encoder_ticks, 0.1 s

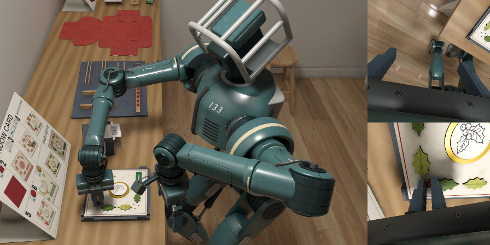R joints 84 9 -99 78 -94 79 -15, 481 8 39, 0 1 -100, -100 10 0, 10. L joints -18 124 34 128 -57 80 -130, 323 263 259, 0 0 -100, 0 -100 0, 110. Torso joints 368. Base. Camera 527 853 1084, -28 -71 -65, -94 33 4
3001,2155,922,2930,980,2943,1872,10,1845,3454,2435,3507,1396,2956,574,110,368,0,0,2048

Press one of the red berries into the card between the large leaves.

3001,2154,922,2929,980,2943,1871,0,1845,3455,2435,3507,1396,2956,574,110,368,0,0,2048
